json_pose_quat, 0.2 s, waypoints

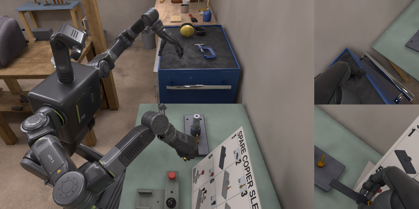R 591 -105 928, -2 4 -100, 97 23 -1, 12, tips 15 33 124, 24 61 125, 6 59 125, -10 42 56, -22 42 51. L 393 430 1058, 0 0 -100, -100 0 0, 96, tips 15 12 123, 21 -106 124, 4 -106 125, -13 -107 122, -28 -104 102. Base. Camera 681 -625 1617, -26 72 -64, 95 30 -6
{"right": {"position": [0.591, -0.105, 0.928], "rotation": [0.020, -0.618, -0.785, -0.011], "gripper": 0.012, "thumb": [0.015, 0.033, 0.124], "index": [0.024, 0.061, 0.125], "middle": [0.006, 0.059, 0.125], "ring": [-0.010, 0.042, 0.056], "little": [-0.022, 0.042, 0.051]}, "left": {"position": [0.393, 0.430, 1.058], "rotation": [0.001, 0.707, -0.707, -0.001], "gripper": 0.096, "thumb": [0.015, 0.012, 0.123], "index": [0.021, -0.106, 0.124], "middle": [0.004, -0.106, 0.125], "ring": [-0.013, -0.107, 0.122], "little": [-0.028, -0.104, 0.102]}, "base": [0.000, 0.000, 0.000]}

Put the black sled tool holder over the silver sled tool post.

{"right": {"position": [0.613, -0.053, 0.930], "rotation": [-0.001, -0.625, -0.781, -0.003], "gripper": 0.000, "thumb": [0.017, 0.054, 0.117], "index": [0.022, 0.051, 0.121], "middle": [0.005, 0.049, 0.121], "little": [-0.021, 0.042, 0.051]}, "left": {"position": [0.393, 0.429, 1.058], "rotation": [0.000, 0.707, -0.707, 0.000]}, "base": [0.000, 0.000, -0.001]}
